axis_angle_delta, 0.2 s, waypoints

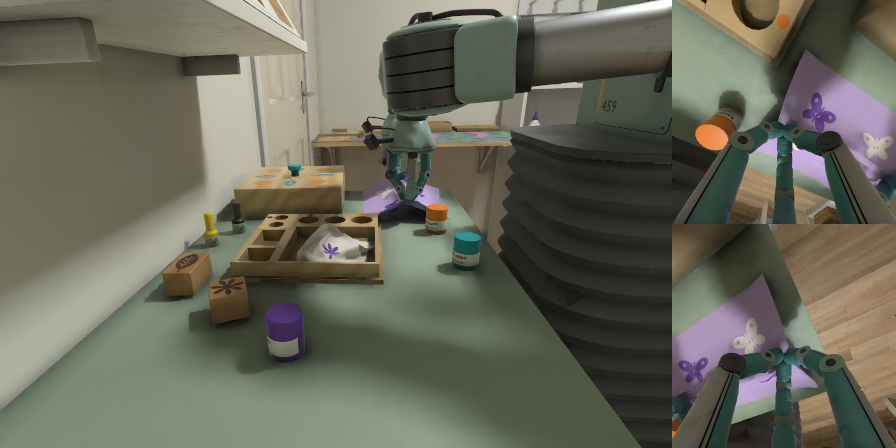R 395 -344 52, 1 0 -100, -85 -53 -1, 0, tips 0 -9 144, 6 4 144, -5 3 143. L 386 -162 52, 1 0 -100, 88 -47 1, 0, tips 0 7 147, 7 -4 148, -6 -3 146. Base. Camera 454 566 261, 10 -93 -35, -99 -10 -3

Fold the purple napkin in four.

right position: 0.0 0.0 0.4; rotation: -0.10 0.99 0.08 0.1; gripper: 0.1; thumb: 0.0 0.7 -0.3; index: -0.9 -0.6 -0.5; middle: 0.7 -0.4 -0.4
left position: 0.0 0.0 0.4; rotation: -0.11 0.99 -0.08 0.5; thumb: 0.0 -1.1 -0.7; index: -1.7 0.9 -1.1; middle: 1.3 0.7 -0.9
base: 0.0 0.0 0.0
